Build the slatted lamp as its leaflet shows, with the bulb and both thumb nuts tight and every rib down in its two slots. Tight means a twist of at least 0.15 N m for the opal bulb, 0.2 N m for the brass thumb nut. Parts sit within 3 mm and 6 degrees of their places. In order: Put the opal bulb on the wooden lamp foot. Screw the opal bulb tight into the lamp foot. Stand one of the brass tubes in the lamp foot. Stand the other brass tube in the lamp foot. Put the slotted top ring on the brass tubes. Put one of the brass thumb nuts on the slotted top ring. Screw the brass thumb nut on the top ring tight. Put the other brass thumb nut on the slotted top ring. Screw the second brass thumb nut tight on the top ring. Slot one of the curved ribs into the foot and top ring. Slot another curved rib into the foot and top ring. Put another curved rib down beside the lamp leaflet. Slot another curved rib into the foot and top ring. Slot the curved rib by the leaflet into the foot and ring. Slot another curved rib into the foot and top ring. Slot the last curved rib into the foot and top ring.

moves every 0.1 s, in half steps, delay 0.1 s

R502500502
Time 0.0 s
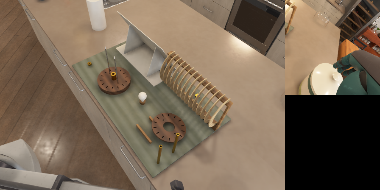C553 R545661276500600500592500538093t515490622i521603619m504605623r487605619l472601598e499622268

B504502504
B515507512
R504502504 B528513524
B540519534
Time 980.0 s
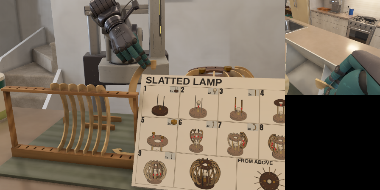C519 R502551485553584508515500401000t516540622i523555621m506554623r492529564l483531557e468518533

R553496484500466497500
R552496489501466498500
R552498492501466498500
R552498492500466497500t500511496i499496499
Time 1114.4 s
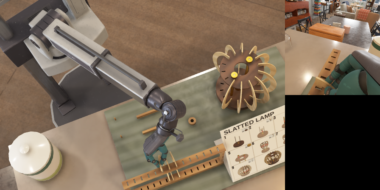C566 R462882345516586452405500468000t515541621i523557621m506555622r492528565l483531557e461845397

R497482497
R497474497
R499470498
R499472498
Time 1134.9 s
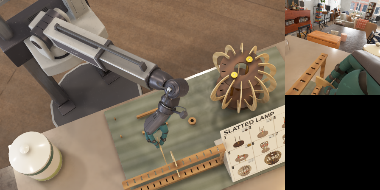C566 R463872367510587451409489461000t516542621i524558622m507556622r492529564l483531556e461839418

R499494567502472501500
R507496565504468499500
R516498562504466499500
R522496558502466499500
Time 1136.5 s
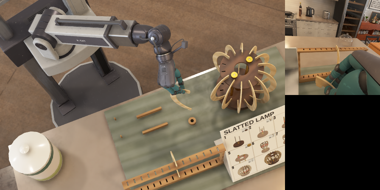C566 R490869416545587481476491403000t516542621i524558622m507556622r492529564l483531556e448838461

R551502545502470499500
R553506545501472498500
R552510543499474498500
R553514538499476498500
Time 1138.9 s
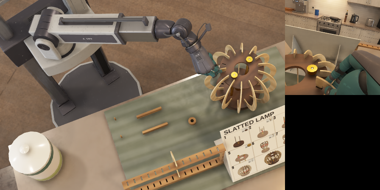C566 R523882437550587500517490402000t515541621i523557622m506555622r492529564l483531556e466848469

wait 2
R499500496
R499502496
R497502497
R497504497
hold
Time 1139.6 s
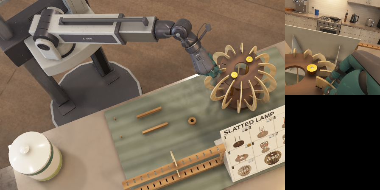C566 R523883437550587500517490402000t515541621i523557622m506555622r492529564l483531556e466849469

R499504496
R499504498
R499506498
R499506498
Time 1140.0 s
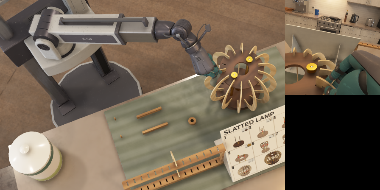C566 R523884437550587500517490402000t515541621i523557622m506555622r492529564l483531556e466850469

R499506496
R499504496
R499504496
hold
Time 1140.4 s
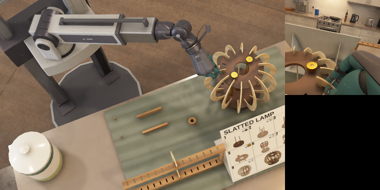C566 R523885437550587500517490402000t515541621i523557622m506555622r492529564l483531556e466851469

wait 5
Rt500504499i499498500m500497499
Rt500501500i500501500m500501500r500500501
Rt500499500r500501500
Rr500500499
Rt500499500i500501500m500501500r500500499
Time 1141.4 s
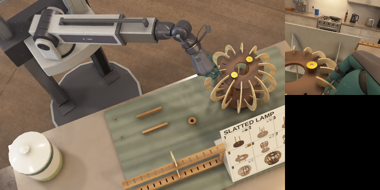C566 R523885437550587500517490402003t515540622i523559622m506557623r493529565l483531556e466851469

Rt500499500i500502500
Rt500497500i500503500m500502500
Rt500498500i500502500
Rt500496500i500502500m500503500r499500503l500501504
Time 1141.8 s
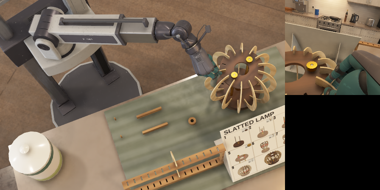C566 R523885437550587500517490402006t515538621i523561623m506558623r493529564l483531556e466851469

Rt500496500i500502500m500503500r499499506l500500505
Rr499501509l499501510
Rl500500505
Rt500499500i500499500r500501505l500500506
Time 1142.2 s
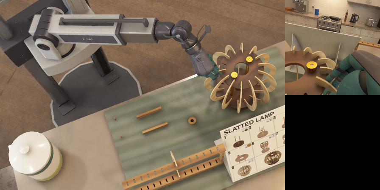C566 R523885437550587500517490402013t515534622i523563623m506561623r492529572l482531563e466851469

Rr500501503l500500505
Rr500501503
hold
Rr500501502l500501502
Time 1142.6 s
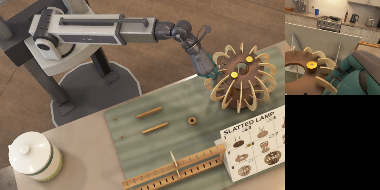C566 R523885437550587500517490402013t515534621i523562623m506562623r492531577l482531569e466851469

R499496496
R497488497
R492472494l500501501
R486454488502504499500
R474448470504512499500
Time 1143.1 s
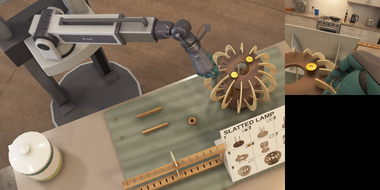C566 R522881437550587500516490402013t515534621i523562623m506562623r492531578l482532570e465846468

R463458446506522500500
R454470430506532500500
R450480425506536500500
R450484423506538500500
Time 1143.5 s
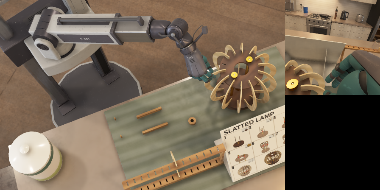C566 R514873426550587495499495400013t515534621i523562623m506562623r492531578l482532570e462839461

R450488423506538500500
R452490423506538498500t500502500i500499500m500498500
R454494422504540499500i500501500m500499500r500500499
R456496423504540499500t501506498i500499500m500497499r500499497l501500498
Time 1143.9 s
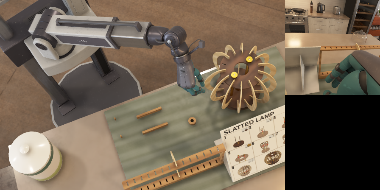C566 R503870410548586486472499404012t515535621i523561623m506561623r492531578l482532570e462836452

R458496423504540501500t500500501m500499500r499500500l501500500
R457498425502540499500t500501500i500501500
R456500423502540499500t500504499i500499500m500498500r500500499l501500500
R456500423500540500500t500499500i500501500m500501500r501500500l500500501
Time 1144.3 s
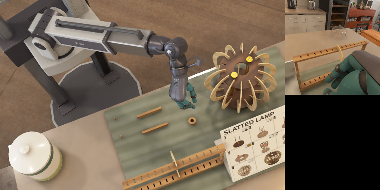C566 R494870394543587475446502416009t515537621i523561623m506559622r491531578l482532570e463835440

R458498423500540500500t500502500i500498500m500499500r500500499l501500500
R458500423500540500500t499496502m500501501l500500501
R459504420500538500500t500498501
R459508418499538502500
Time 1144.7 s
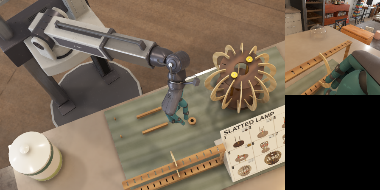C566 R485870378535587464425503434008t515537622i523560622m506559623r491531578l482532570e466834427

R459512418497540503500t500499500l500501501
R463518419496538501500
R468526420496536501500
R477534430496528501500
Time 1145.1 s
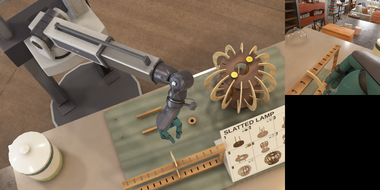C566 R476873362523586455410502457009t515535622i523560622m506560623r491532578l481532570e469838410

R490538447498516501500
R500534466
R503524482500502500500
R499514490
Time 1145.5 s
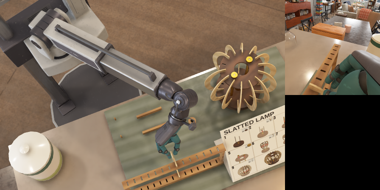C566 R475880352517586452406500467009t515535622i523560622m506560623r491532578l481532570e471844403

hold
hold
R499500498
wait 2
R498500499
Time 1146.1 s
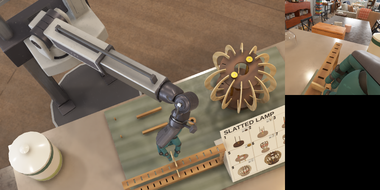C566 R475881351517586451405500467009t515535622i523560622m506560623r491532578l481532570e472845402

hold
hold
R498500499
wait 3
R499502496
R500506494
R502508491501502502500
R502508491
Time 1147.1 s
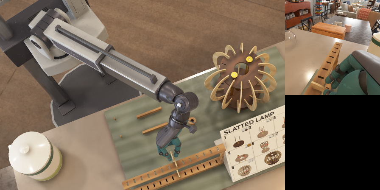C566 R475883351517586451405500468009t515535622i523560622m506560623r491532578l481532570e472846401

R502508493
R500510494
R500510494
R500508494
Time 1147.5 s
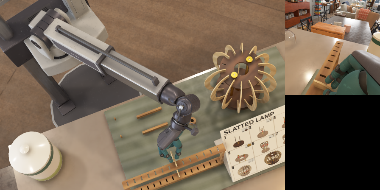C566 R475884350516586451405500468009t515535622i523560622m506560623r491532578l481532570e473848400

hold
hold
R499500498
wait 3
Rt500502500i500499500m500498500
Rt501503499m500498499l501500500
Rt501508497i500497499m500496498r500499497l501500498
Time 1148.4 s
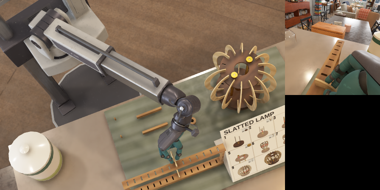C566 R476885349516586451405500468007t515537622i523559622m506558623r491532578l482532570e473848400

Rt501512496i499494499m500494498r500499496l502499496
Rm500495498r500499496
Rt501506498i500497499r500499496l502499496
Rt501506498i500497499m500495498r500499496l501499496
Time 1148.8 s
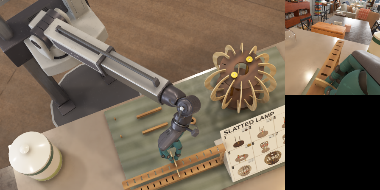C566 R476885349516586451405500468000t515541621i523556622m506556622r491530574l483531565e473848400

Rt501505499i500498500m500497499r500499496
Rt500503499i500499500r500499496l501500496
Rr500499496l501500498
Rt501508497i499496499m499495498r500499496l501500498
Rm499494498r500499496l500500498
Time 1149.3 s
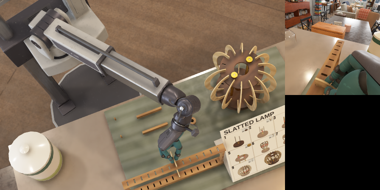C566 R476885350516586451405500468001t515541621i524556622m506556623r492529569l483530561e473848400

Rt501510496i499495498m499493497r500500496l500500498
Ri499496499r500500496l500500498
hold
Rr500500497
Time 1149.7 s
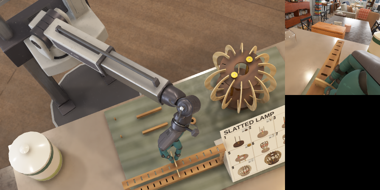C566 R476885349516586451405500468000t515541621i523556621m506555622r492529566l483530558e473848400

hold
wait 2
R499496498
R499492498
R499490498
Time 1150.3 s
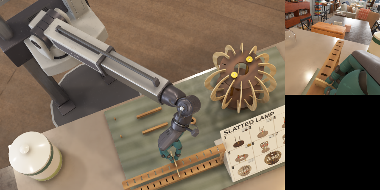C566 R476884350516586451405500468000t515541621i523556621m506555622r492528565l483530557e473847400

R498490499
R498488499
R499490496
R499494496
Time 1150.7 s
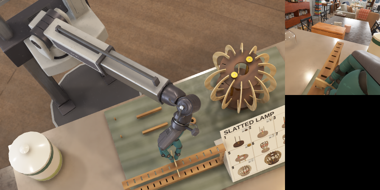C566 R476882350516586451405500468000t515541621i523556621m506555622r492528565l483530557e473846400

hold
hold
R499492498
R499482498
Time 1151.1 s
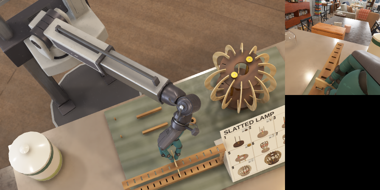C566 R476882349516586451405500468000t515541621i523556621m506555622r492528565l483530557e473845400

R499472498
R499470498
R497474497
R497480497
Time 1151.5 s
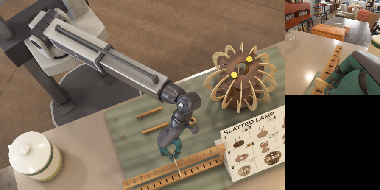C566 R476876350516586451405500468000t515541621i523556621m506555622r492528565l483530557e474840400

hold
R498496499
R498500499
hold
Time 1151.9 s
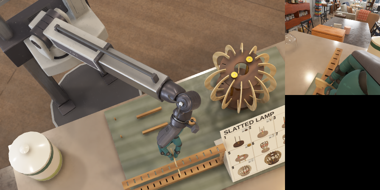C566 R476874349516586451405500468000t515541621i523556621m506555622r492528565l483530557e473839400

hold
R497498505
R494496514
R486492529t500511495i500497499r500500498l501501500
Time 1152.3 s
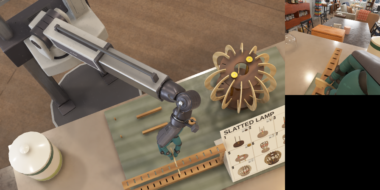C566 R475874351516586451405500468000t515541621i523556621m506555622r492528565l483530557e473839402

R480490544
R477492555500496500500
R477494563500492500500
R480496566499486502500
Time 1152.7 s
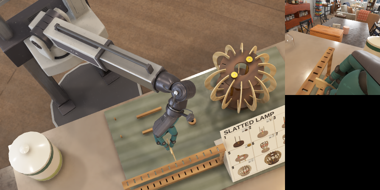C566 R472873362518586451406500465000t515541621i523556621m506555622r492529564l483531556e467838413

R486498571499480502500
R492502571501476502500
R496502570501474502500
R500504569501472502500
